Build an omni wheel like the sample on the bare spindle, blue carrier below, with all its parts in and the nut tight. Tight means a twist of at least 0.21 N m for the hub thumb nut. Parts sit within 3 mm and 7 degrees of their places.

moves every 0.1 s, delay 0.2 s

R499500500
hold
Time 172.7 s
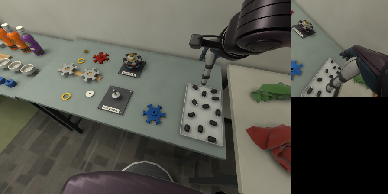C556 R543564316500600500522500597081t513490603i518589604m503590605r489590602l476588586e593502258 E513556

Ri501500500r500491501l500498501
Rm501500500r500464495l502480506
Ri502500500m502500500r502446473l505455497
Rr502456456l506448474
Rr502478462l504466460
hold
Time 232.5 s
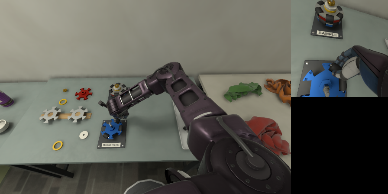C550 R460657338463591481544535582017t513523605i520552606m505553605r492536547l482535543e523572329 E469550

R501502498498500496500
R500502499497500494500
R499502500496500492500
R497502500495500490500
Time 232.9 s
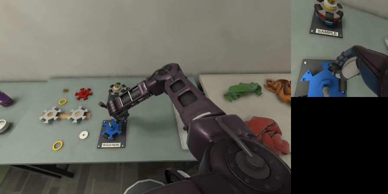C550 R461658338465592480545535582017t513523605i521552606m506554605r492536547l482535543e522573328 E469550

R496503500494500489500
R496503500496500493500
R497503500
hold
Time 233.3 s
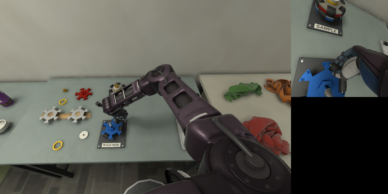C550 R460660338479594473551534579017t513523605i521552606m506554605r492536547l482535543e514574327 E469550

R499500499
hold
hold
hold
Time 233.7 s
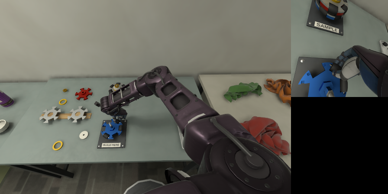C550 R460661338480594472551534579017t513523605i521552606m506554605r492536547l482535543e514574326 E469550

hold
R500499499t501508498i498494498m500498499
Rt500499500i500499500m500499500
R500498499t500498500i500502500m500502500
Rt500496500i500504500m500505500
Rt500491499i501513499m500511499r500500501l500500501
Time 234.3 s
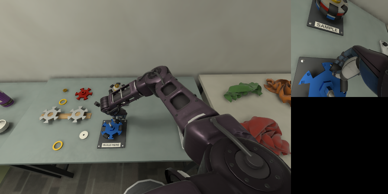C550 R460660338480594472551534579019t512521605i520552606m506554606r492536547l482535543e514574326 E469550

Rt500492500i500512499r500499504l501498502
Rt500496500i499508500m499505500r500499503l500499504
Ri499502500r500498505l500499503
R501495500t500502500i499499500r500500503
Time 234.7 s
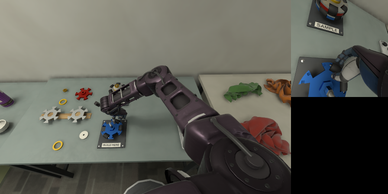C550 R460660338480594472551534579038t512514604i521564605m506564605r492535549l482534544e514574326 E469550

R503487502500501499500r500500503l500500501
R512482510501504499500i500499500r500500502l500500501
R526482521502506499500r500499502l500500501
R538486528502508498500l500500501
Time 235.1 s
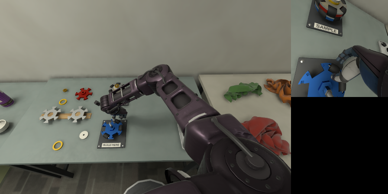C550 R461658339480594472551534579037t512515604i520564605m505564605r492535553l482533547e515572327 E469550

R545492529502510497500l501500503
R548495528503513497500
R550495526503515497500
R551495522503515496500
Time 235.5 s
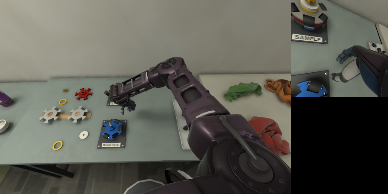C550 R475652350480595477561531573036t512515604i520564605m505564605r492534555l482533548e526567330 E469550

R551496520504516495500
R551497519504517495500
R552498518503519495500
R552499515502519494500
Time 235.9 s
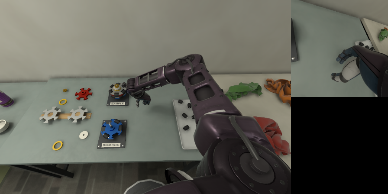C550 R496651361480597486577524559036t512515604i520564605m505564605r492534555l483533550e539565331 E469550

R554500513502519494500
R556502510502518494500e519499496
R556503507502518494500
R556503506501518494500
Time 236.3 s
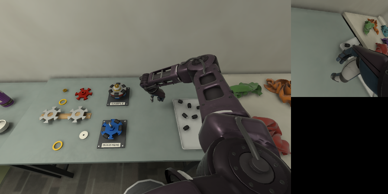C550 R519650369485599495592516536036t512515604i520564605m505564605r492534555l483533550e549565329 E469550

R556505504501516494500
R555506502500515495500
R554506499500514495500
R552508497500512496500
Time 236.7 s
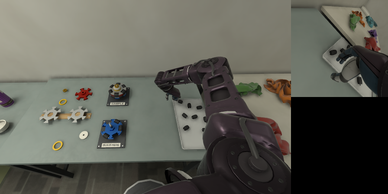C550 R547653372494600499599506509036t512515604i520564605m505564605r492534555l483533550e558567326 E469550

R548513495500510496500
R538516495500508497500
R524517497500505498500
R511513498
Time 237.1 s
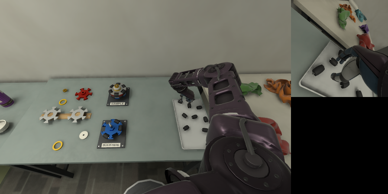C550 R568658371499600499600501491036t512515604i520564605m505564605r492534555l483533550e562571324 E469550

R503506499501501499500
hold
hold
hold
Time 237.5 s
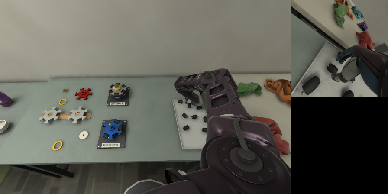C550 R573663371500600500599500488036t512515604i520564605m505564605r492534555l483533550e561574323 E469550

hold
hold
R499498499
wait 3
R500506499
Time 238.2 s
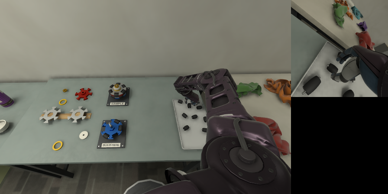C550 R573662371500600500599500488036t512515604i520564605m505564605r492534555l483533550e561574323 E469550

R501512499500499501500
R500512499
R499509499
R499506499
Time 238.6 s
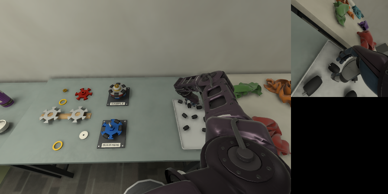C550 R573666371500600500599500488036t512515604i520564605m505564605r492534555l483533550e560576323 E469550

R500503499
R500501499
hold
hold
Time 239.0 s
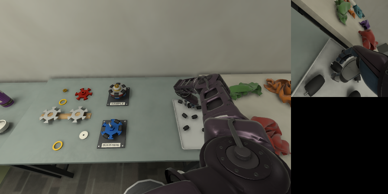C550 R573668371499600500599500489036t512515604i520564605m505564605r492534555l483533550e558579323 E469550

hold
Rt500505500i500495500m500495500
hold
Rt500505500i500494500m500495500
Rt500504500i500494500m500495500
Rt500504500i500494500m500495500
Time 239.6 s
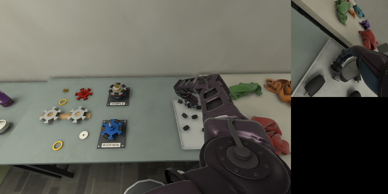C550 R573668371499600500599500489030t512518604i520560606m505560605r492534555l483533550e557579323 E469550

Rt500504500i500494500m500495500
Rt500499500i500499500m500495500
Rt500503499i500497499m500498499
Rt501510497i499495498m500497498r500500499l500500498
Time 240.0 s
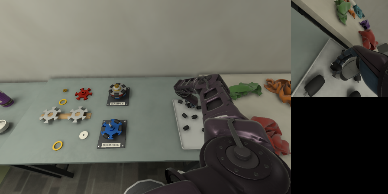C550 R573668371500600500599500489021t512521605i520555606m505555606r492534555l483533550e557579323 E469550

Rt502517496i499493498m500495498r500500497
Rt502517496i499493498m500494498l500500498
Ri499492498l500500498
Rt501514496m499492497r500500498l500500498
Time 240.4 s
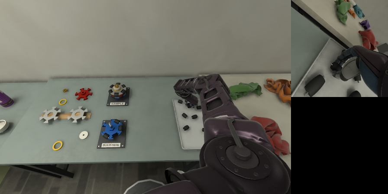C550 R573668371499600500599501489019t512522604i520554605m505554605r492533554l482533549e557579323 E469550

Rr500500498
Ri498491497r500500498l500500498
R499496499
R500489499m500493497r500500498l500501498
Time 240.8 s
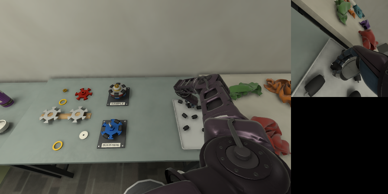C550 R573668371499600500599500489018t513523604i521554606m505554605r492533551l482533547e557579323 E469550

R501485499
R500485499
R499488499t502515496r499501499l500501498
hold
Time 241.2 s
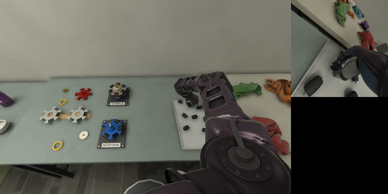C550 R574665371500600500599500489018t512523604i520553605m505554605r492533549l482534545e560576323 E469550

hold
hold
Rr500501499
hold
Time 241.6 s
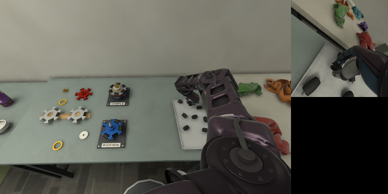C550 R574662371500600500599500489018t513523604i520553605m505554605r491534548l482535543e562574323 E469550

hold
hold
hold
hold
hold
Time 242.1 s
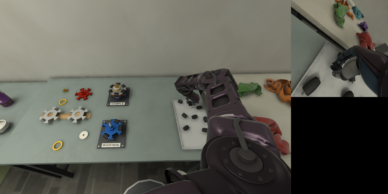C550 R573662371499600500599500489018t513523604i520553605m505554605r492535547l482535543e561574323 E469550

hold
hold
R491495504501492501500
R481491511501484502500
R470490517502481503500
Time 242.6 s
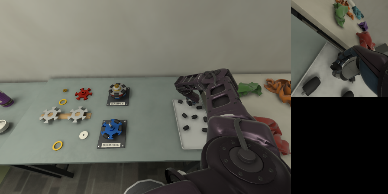C550 R573662371499600500599501490018t513523604i520553605m505554605r492535547l482535543e561574323 E469550

R463491520502481503500
R456492521502480503500
R454492519501480503500e481495508
R453493516501480504500
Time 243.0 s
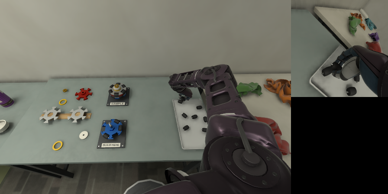C550 R560658379495600501598505518018t513523604i520553605m505554605r492535547l482535543e560571325 E469550

R452493513501481504500
R453493509501481504500
R453493507501481504500t501515496i499492498r500501499
R452495504500481503500
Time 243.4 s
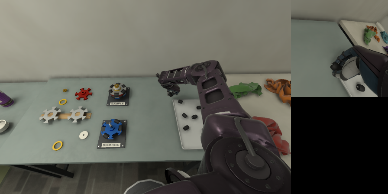C550 R539656386490599500589509545018t513523604i520553605m505554605r492535547l482535543e552569327 E469550

R451496501500480503500
R452496499500480504500
R453495496500480504500
R454494493499481504500
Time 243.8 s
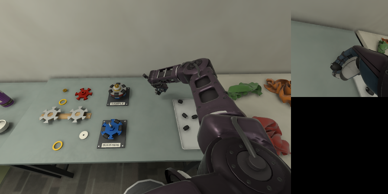C550 R519654387485599496571513569018t512523604i520553606m505554605r492536547l482535543e545568329 E469550

R453493489499481504500
R454494486499481503500
R455495483498480503500
R456496480498481503500e486494501
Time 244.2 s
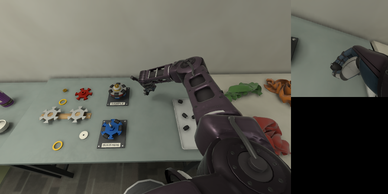C550 R499652384482598490549517586018t512523604i520553606m505554605r492536547l482535543e540568330 E469550

R456497477498481503500
R457497474498481503500
R458498473497481503500
R460498471497480503500
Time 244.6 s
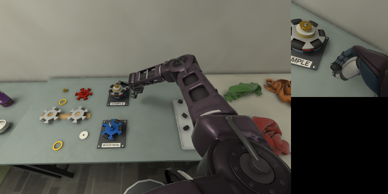C550 R481651375482597482522522595018t512523604i520553606m505554605r492536547l482535543e533566331 E469550

R463498469497480502500
R465498465497480502500
R468499464497481502500
R469502461496481502500
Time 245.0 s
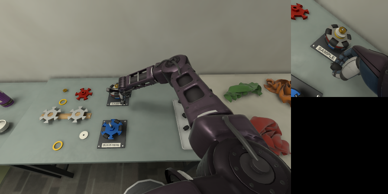C550 R463650361486595472489526596018t512523604i520553606m505554605r492536547l482535543e526566330 E469550

R470504461496481501500
R474507463497481501500
R478509467497481501500
R486511476497483501500
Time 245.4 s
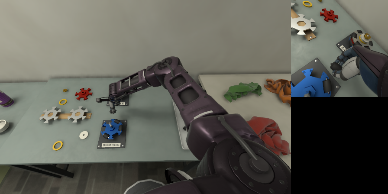C550 R452651346493593465466530589018t512523604i520553606m505554605r492536547l482535543e521567329 E469550

R491511485497485501500
R496508493498491500500
hold
hold
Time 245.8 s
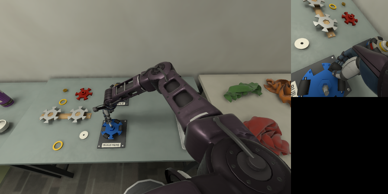C550 R447656337500592460446533577018t512523604i520553606m505554605r492536547l482535543e516571328 E469550

hold
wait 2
R501500498
hold
hold
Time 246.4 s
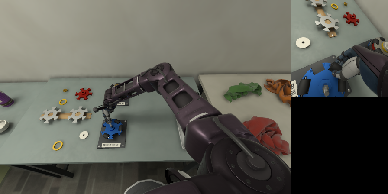C550 R447656337501592460445534576018t512523604i520553606m505554605r492536547l482535543e516572327 E469550

hold
R500502499500500501500
R500505498499500501500
R500505498499500501500
R499503499
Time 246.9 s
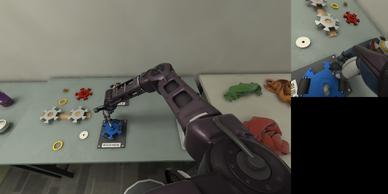C550 R447658337500591460445534576018t512523604i520553606m505554605r492536547l482535543e516573327 E469550

R500501500502500499500
R501501500503500496500
R500501499504500494500
R499502498505500493500
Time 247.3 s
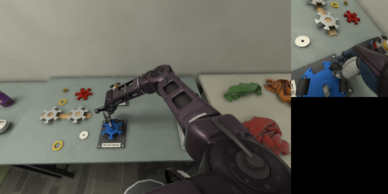C550 R447659337501592461445533577018t512523604i520553606m505554605r492536547l482535543e516573327 E469550

R498503498506500490500
R498504498506500489500
R497504498505500493500
R498503498
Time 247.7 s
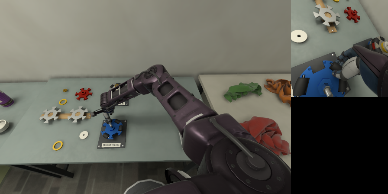C550 R447660337512594467449534579018t512523604i520553606m505554605r492536547l482535543e511572326 E469550

hold
R500500498
hold
hold
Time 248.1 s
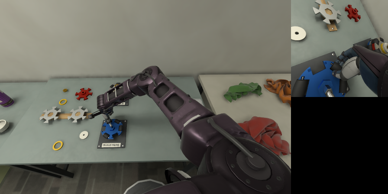C550 R447661337516594470451534580018t512523604i520553606m505554605r492536547l482535543e507573324 E469550

Rt500508498i499496499m500497499
Rt501500500i500499500m500499500
R500499498t500498500i500502500m500502500
Rt500496500i500504500m500504500
R500499499t500491500i500511500m500510500r500500501l500500501
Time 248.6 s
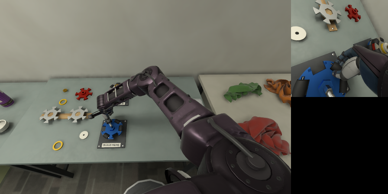C550 R447661337516594470451534580020t512522605i520554606m505554605r492536547l482535543e507573324 E469550

Rt500493500i500510500m500509500r500498505l501498502
Rt500496500i500506500m500505500r500499504l500498504
Rr500498504l500499503
Rt500501500r500500504l500500502
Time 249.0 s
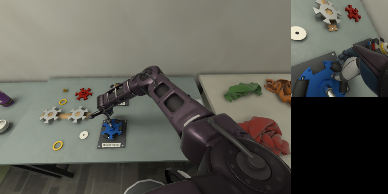C550 R447661337516594470451534580036t512515605i520563606m505563606r492535548l482535543e507573325 E469550

Rl501500504
R501493500500502500500i500499499r500501503e500492502
R503481502500505500500r500500502l500499502
R512472507501509500500l500500501
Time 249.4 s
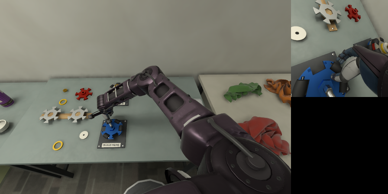C550 R447661337516594470451534580037t512515605i520565606m505564606r492534553l482533547e507573325 E469550

R526471515501512500500
R539475520501514500500
R547482521501516500500
R551489520501517500500
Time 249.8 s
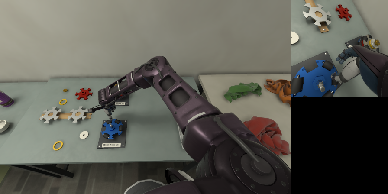C550 R453652341512594469461533586036t512515605i520563605m505564606r492534555l482533550e514565328 E469550

R553494519501517500500
R554497516502518499500
R555499514502519499500e546502497
R556501512501519499500
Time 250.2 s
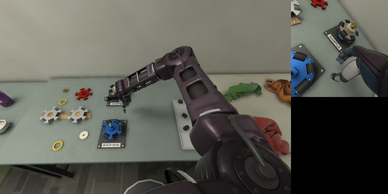C550 R473646350504595469482531593036t512515605i520564605m505564606r492534555l482533550e532559331 E469550

R557502510501519499500
R557502507502519499500
R557501504502520499500
R556501503502520499500
